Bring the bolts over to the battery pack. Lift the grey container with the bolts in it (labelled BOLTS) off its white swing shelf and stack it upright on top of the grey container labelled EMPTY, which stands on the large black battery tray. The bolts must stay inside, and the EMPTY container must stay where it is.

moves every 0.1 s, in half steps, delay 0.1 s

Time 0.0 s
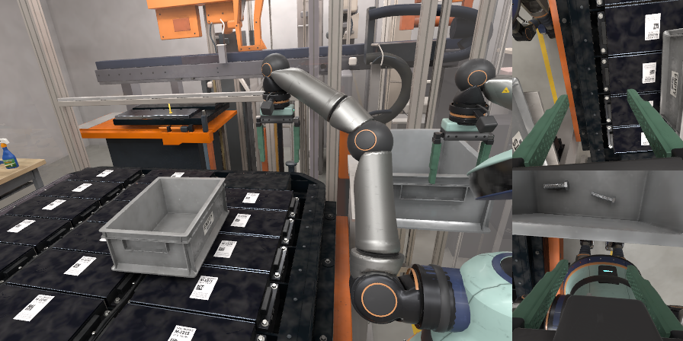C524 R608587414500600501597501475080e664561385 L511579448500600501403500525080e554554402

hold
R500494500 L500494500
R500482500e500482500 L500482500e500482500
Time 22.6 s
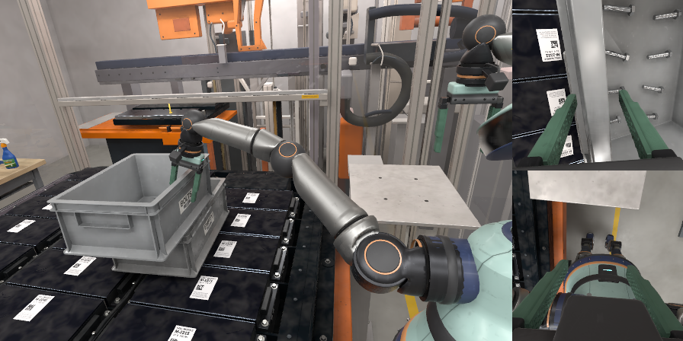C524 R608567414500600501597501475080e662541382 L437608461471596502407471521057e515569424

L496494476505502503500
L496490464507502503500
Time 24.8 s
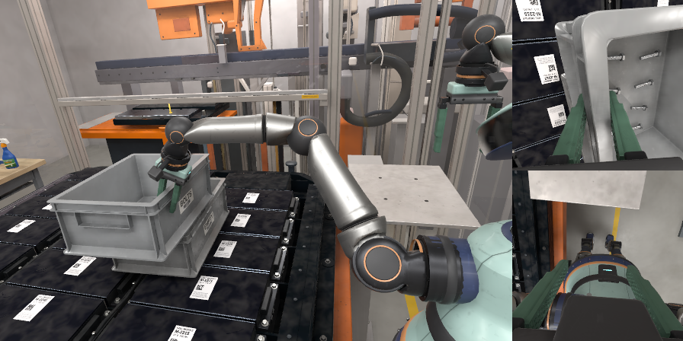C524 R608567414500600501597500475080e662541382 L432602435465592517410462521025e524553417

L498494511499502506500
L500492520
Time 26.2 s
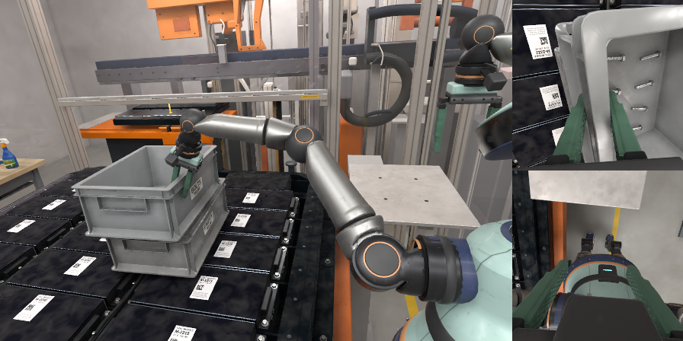C524 R607567414500600501597500475080e662541382 L437603458465592516410462521025e524560424

L506496535
L507496537
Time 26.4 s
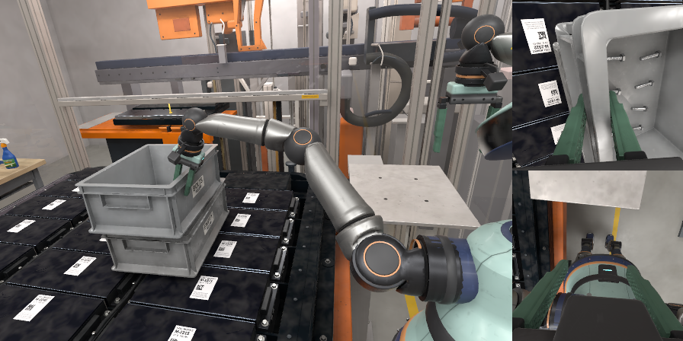C524 R607567414500600501597500475080e662541382 L437603461465592517410462521025e523561424

L506494535
L505494530
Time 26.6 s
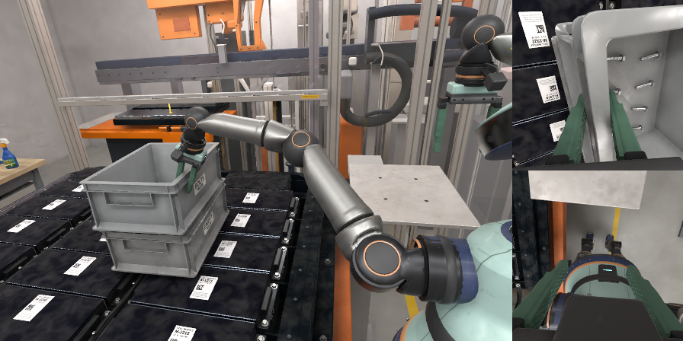C524 R607567414500600501597500475080e662541382 L438603465465592517410462521025e523563425

L504494522501502506500
L503494516
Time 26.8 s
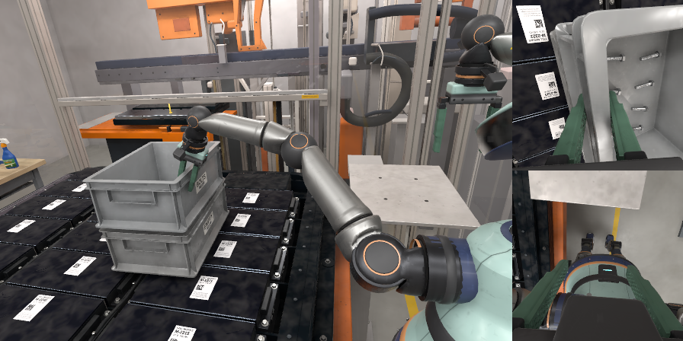C524 R607567414500600501597500475080e662541382 L439603468465592517410462521025e522564426

L502492514
L501494508503502506500
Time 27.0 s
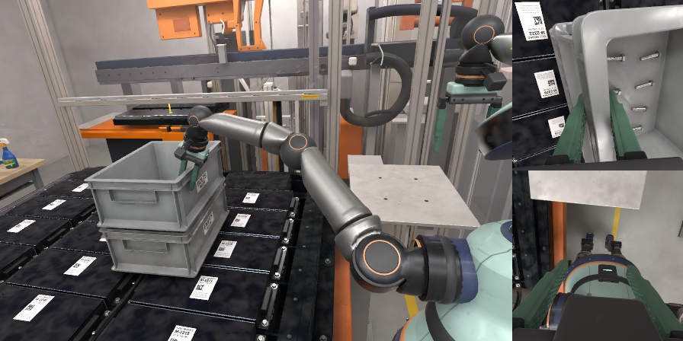C524 R607567414500600501597500475080e662541382 L439604469465592517410462521025e521565426

L499498506
L498502502505502505500
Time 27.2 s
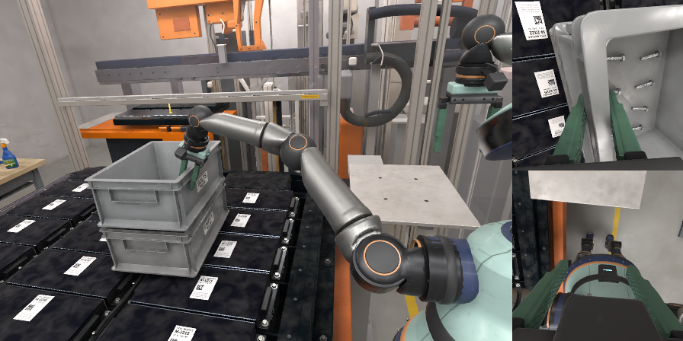C524 R607567414500600501597500475080e662541382 L439604470466592518410462521025e521565426

L498502500505500505500
L500502498505500503500
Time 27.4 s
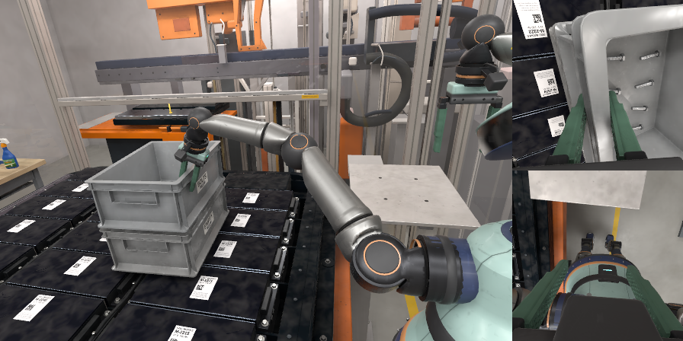C524 R607567414500600501597500475080e662541382 L439605469466592519410462520025e522565426

L500502498505500503500
L499502496505500503500
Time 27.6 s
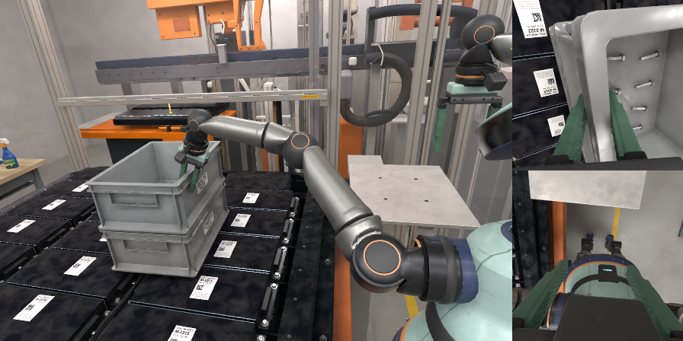C524 R607567414500600501597500475080e662541382 L439606469466592520410462520025e523565426

L497500496505500503500
L497498496
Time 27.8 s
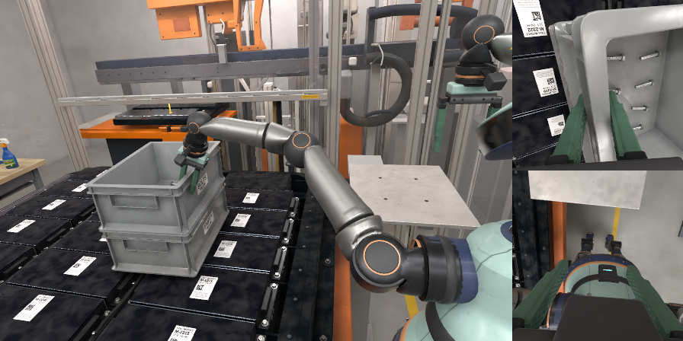C524 R607567414500600501597500475080e662541382 L439606469466592521409462519025e523564426

hold
hold
L497498496505500503540
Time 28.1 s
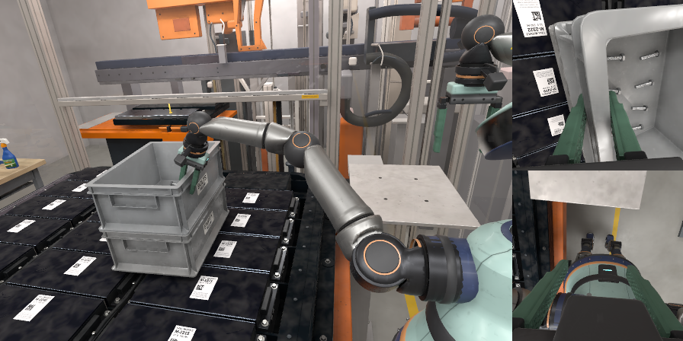C524 R608567414500600501597500475080e662541382 L439606469466592521409462519025e523564426

L497498496505500503540
L497498496503500504540
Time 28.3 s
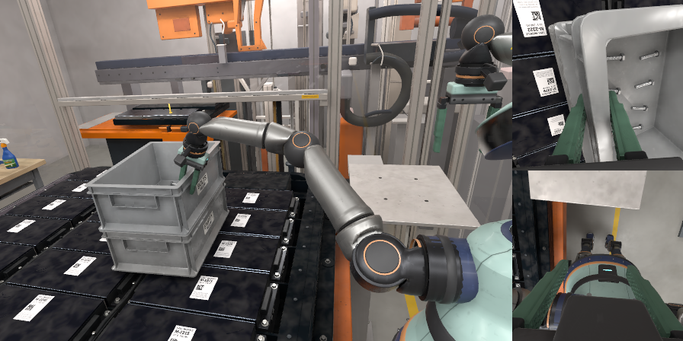C524 R608568414500600501597500475080e662541382 L439606469466591522410462519031e523564426

L500502498502500502540
L500504500500500502536
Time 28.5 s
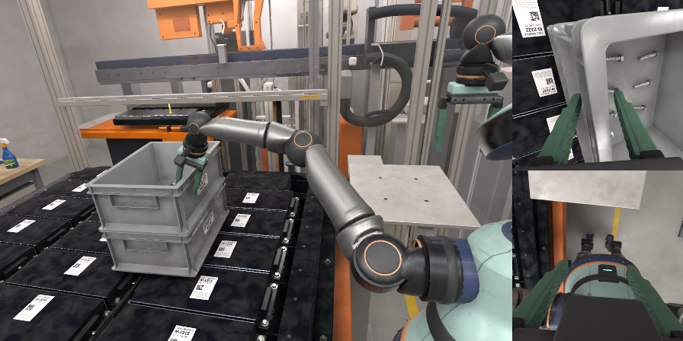C524 R608567414500600501597501475080e662541382 L439606468465591522410461519049e524564426

hold
hold
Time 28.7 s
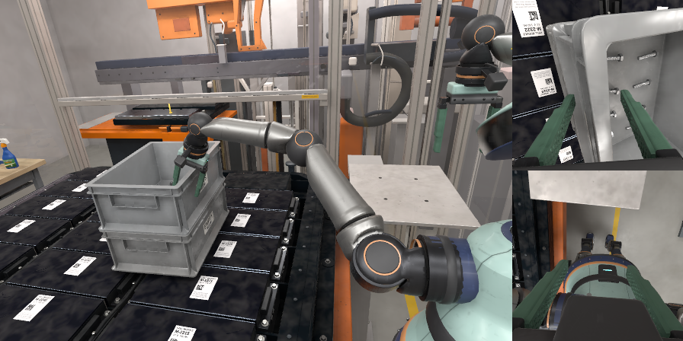C524 R608567414500600501597500475080e662541382 L439606468464591522410460519067e525564426

hold
L500500500
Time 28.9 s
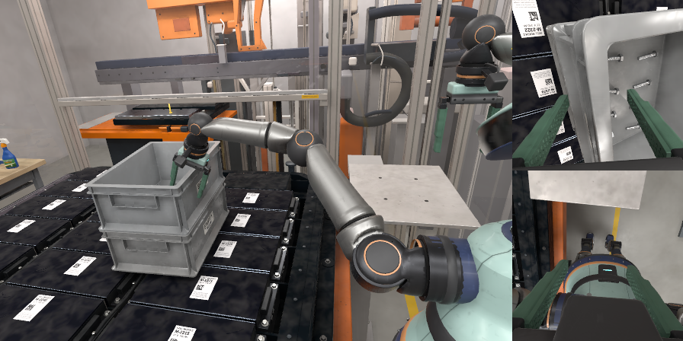C524 R608567414500600501597501475080e662541382 L439606468464591522410460519080e525564427

hold
L502498500
L505490495500500502500
L510478490503500504500
